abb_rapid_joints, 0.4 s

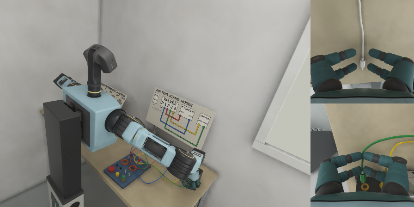R joints 50 82 -76 95 -97 69 106, 382 -461 46, -8 0 -100, 3 100 0, 0, tips 19 -7 110, 19 9 110, -19 9 110, -19 -8 110. L joints 83 86 -131 139 50 -61 145, 242 287 28, 0 0 -100, -14 -99 0, 22, tips 19 19 109, 19 -19 109, -19 -19 109, -19 19 109. Torso joints 828. Base. Camera -380 -732 856, 72 57 -39, 66 -73 15
T_ROB_R: MoveAbsJ [50.3,81.6,-76.4,95.2,-97.2,69.2,106.3], vmax, fine, tool0;
T_ROB_R: g_MoveTo 0.0;
T_ROB_R: Set_thumb [18.6,-6.7,109.6];
T_ROB_R: Set_index [18.6,8.8,109.9];
T_ROB_R: Set_middle [-18.6,8.5,109.9];
T_ROB_R: Set_ring [-18.6,-8.3,110.2];
T_ROB_L: MoveAbsJ [83.0,86.1,-131.3,138.6,49.7,-60.7,145.4], vmax, fine, tool0;
T_ROB_L: g_MoveTo 22.3;
T_ROB_L: Set_thumb [18.6,19.4,109.3];
T_ROB_L: Set_index [18.6,-19.0,109.1];
T_ROB_L: Set_middle [-18.6,-19.3,109.0];
T_ROB_L: Set_ring [-18.6,19.1,108.8];
Set_torso [827.9];
Set_base [0.0,0.0,0.0];

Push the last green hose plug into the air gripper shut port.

T_ROB_R: MoveAbsJ [50.5,81.0,-76.1,95.2,-97.8,68.8,107.0], vmax, fine, tool0;
T_ROB_R: Set_thumb [18.6,-3.6,107.6];
T_ROB_R: Set_index [18.6,4.6,107.0];
T_ROB_R: Set_middle [-18.6,3.5,106.8];
T_ROB_R: Set_ring [-18.6,-4.1,107.1];
T_ROB_L: g_MoveTo 22.8;
T_ROB_L: Set_thumb [18.6,19.9,109.4];
T_ROB_L: Set_index [18.6,-19.3,109.0];
T_ROB_L: Set_middle [-18.6,-19.3,108.9];
T_ROB_L: Set_ring [-18.6,19.9,109.0];
Set_base [-0.1,0.1,0.0];
